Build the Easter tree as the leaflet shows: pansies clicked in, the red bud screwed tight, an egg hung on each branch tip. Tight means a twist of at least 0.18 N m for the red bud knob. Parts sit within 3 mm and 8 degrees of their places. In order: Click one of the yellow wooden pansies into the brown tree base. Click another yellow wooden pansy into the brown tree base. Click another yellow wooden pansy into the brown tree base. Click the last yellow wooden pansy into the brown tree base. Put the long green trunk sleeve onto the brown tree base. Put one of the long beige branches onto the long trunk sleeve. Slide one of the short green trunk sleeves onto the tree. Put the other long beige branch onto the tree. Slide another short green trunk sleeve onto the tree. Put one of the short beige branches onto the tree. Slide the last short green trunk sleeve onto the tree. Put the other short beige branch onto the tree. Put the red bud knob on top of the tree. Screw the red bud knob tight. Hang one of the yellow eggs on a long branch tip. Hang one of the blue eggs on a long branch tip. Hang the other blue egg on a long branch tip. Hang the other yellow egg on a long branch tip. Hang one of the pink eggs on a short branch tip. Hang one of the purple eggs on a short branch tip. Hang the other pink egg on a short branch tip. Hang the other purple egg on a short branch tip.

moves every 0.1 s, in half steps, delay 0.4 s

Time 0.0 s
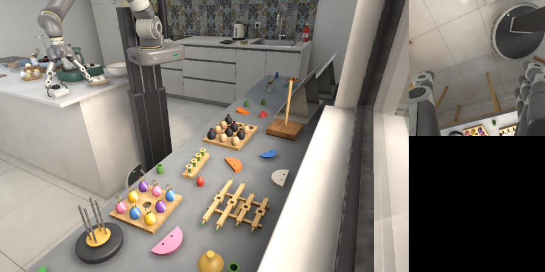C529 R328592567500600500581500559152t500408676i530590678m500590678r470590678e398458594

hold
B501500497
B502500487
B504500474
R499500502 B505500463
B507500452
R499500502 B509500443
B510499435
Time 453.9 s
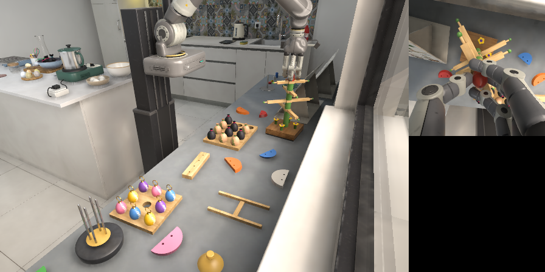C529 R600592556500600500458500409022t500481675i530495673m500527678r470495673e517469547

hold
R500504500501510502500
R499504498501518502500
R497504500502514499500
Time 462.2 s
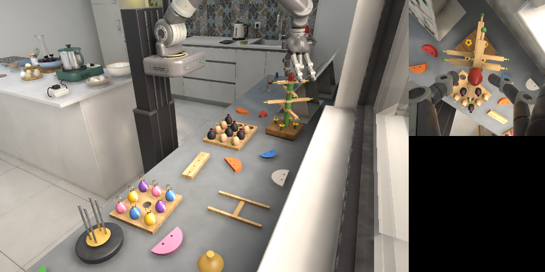C529 R599590554500600500520500402049t500458676i530625657m500530678r470625657e515470542

Rt500507499i500499501m500493499r500499501
R500500503t500499501i500501499m500506502r500501499
Rt500501500i500504496m500504501r500504496
Ri500503497r500503497
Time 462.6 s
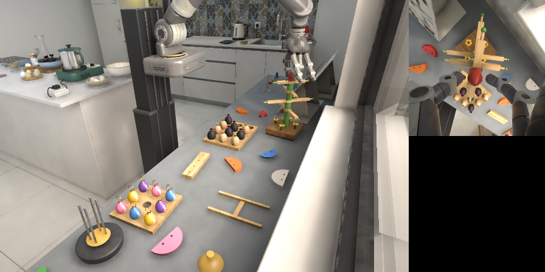C529 R599590554500600500520500402035t500465675i530624658m500523676r470624658e515470542

hold
Ri500503497r500503497
Rt500504500i500503498m500496500r500503498
Rt500504500
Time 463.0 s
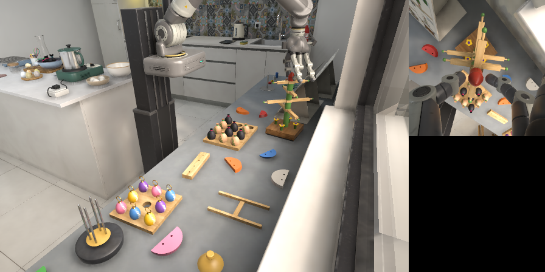C529 R599591554500600500520500402038t500467676i530622659m500529678r470622659e515470542

Rt500504500m500495500
Rt500504500m500495500
Rt500504500m500496500
Rt500499500m500495500
Rm500495500
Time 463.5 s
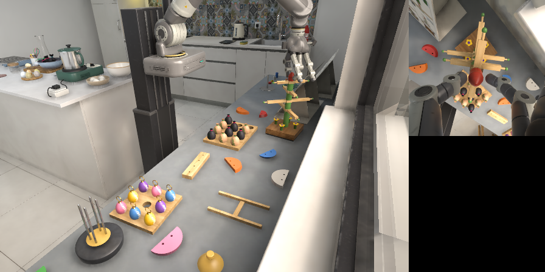C529 R599591554500600500520500402031t500471676i530624658m500525678r470624658e515470542

Rt500506498i500498502m500491497r500498502
Rt500516495i500494505m500480491r500494505
Rt500524492i500493506m500469485r500493506
Rt500523492i500492506m500469485r500492506
Rt500523491i500492506m500468484r500492506
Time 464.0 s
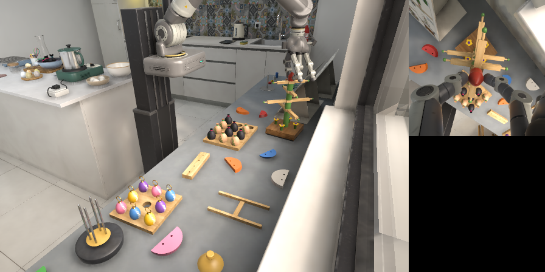C529 R599590554500600500520500402027t500471676i530624657m500521678r470625657e515470542

Ri500492506r500492506
Ri500492505r500492505
Ri500492505r500492505
Ri500492505r500492505
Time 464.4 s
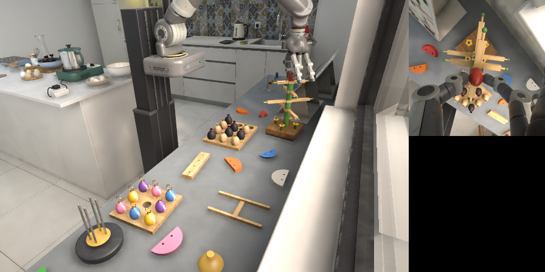C529 R599591554500600500520500402023t500474675i530617663m500520677r470617663e515470542

R500500500i500492505r500492505
Ri500492505r500492505
Ri500492504r500492504
hold
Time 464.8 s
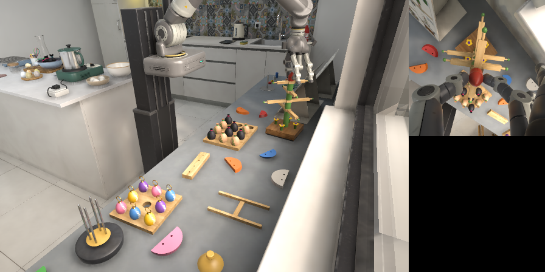C529 R599591554500600500520500402023t500474675i530607670m500520677r470607669e515470542

hold
R500502500i500497501r500497501
R500504500
hold
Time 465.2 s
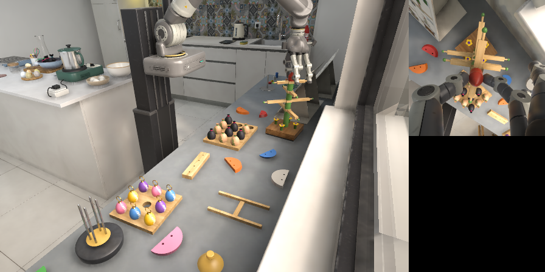C529 R599591554500600500520500402023t500474675i530598675m500520677r470598675e515470542

hold
R500506500501504502500
R500506500501508502500
R500506500500512500500e502504496
R500506500500516500500
R500506500500518500500
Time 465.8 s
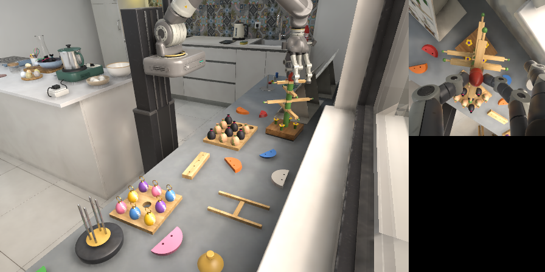C529 R599591554500600500519500402022t500474675i530594676m500520677r470594676e515471542

R500506500498518501500
R500506500498512501500
R500506500500506500500
hold
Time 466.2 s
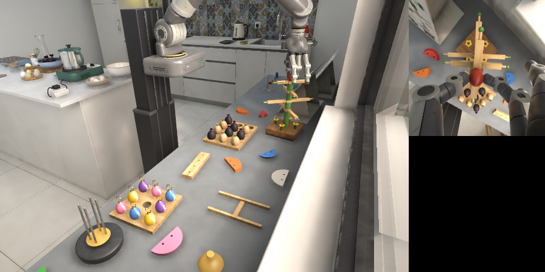C529 R599591554500600500508500400022t500474675i530594676m500520677r470594676e515471542

hold
R500506500501512502500
R500506500501520502500
R500506500500524500500
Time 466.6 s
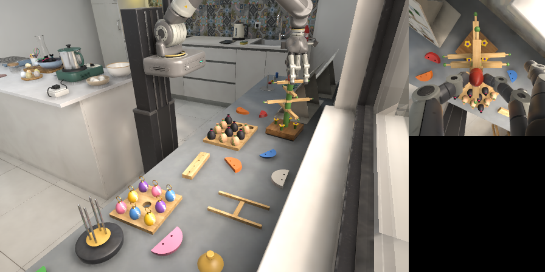C529 R599591554500600500503500400022t500474675i530594676m500520677r470594676e515470542

R500506500500524500500
R500506500500516500500
hold
hold
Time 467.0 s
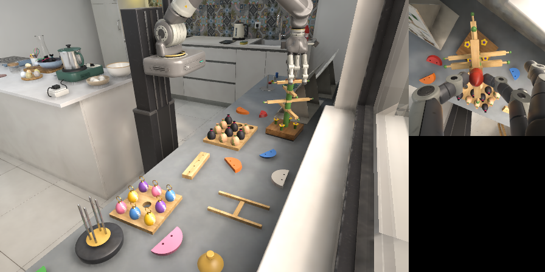C529 R599591554500600500490500400022t500474675i530594676m500520677r470594676e515470543

R500506500500512500500
R500506500500522500500
R500506500500524500500
R500506500501522502500
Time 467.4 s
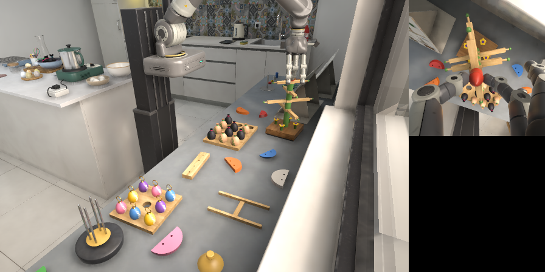C529 R599591554500600500486500401022t500474675i530594676m500520677r470594676e515470544

R500506500501516502500
hold
hold
R500506500500508500500
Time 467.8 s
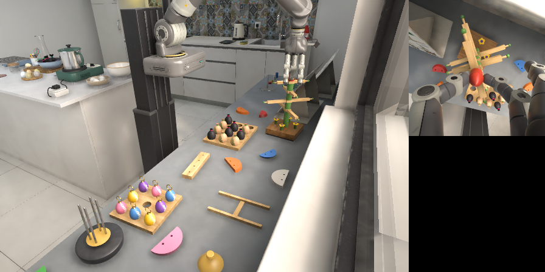C529 R599591554500600500472500404022t500474675i530594676m500520677r470594676e516469545

R500506500500514500500
R500506500500516500500
R500506500500514500500
R500506500501510502500
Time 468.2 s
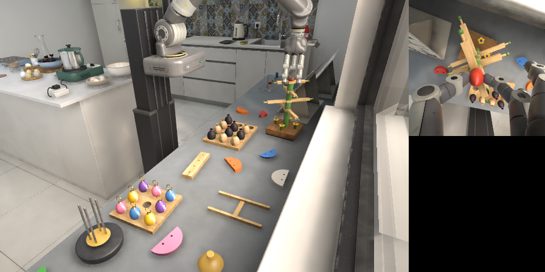C529 R599591554500600500468500405022t500474675i530594676m500520677r470594676e516469546

hold
hold
hold
hold
